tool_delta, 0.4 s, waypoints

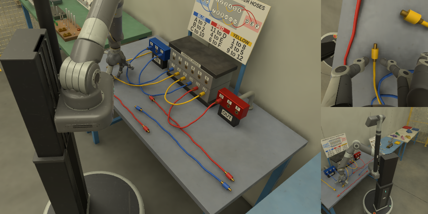R -219 998 1366, -4 100 1, 56 2 83, 29, tips 0 -27 176, 30 122 159, 0 25 178, -30 122 159. Base. Camera 1026, 3 67 74, 100 -5 0

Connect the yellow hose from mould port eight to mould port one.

R499500505500500500500t500500500i500503498m500500500r500503497 B500500500
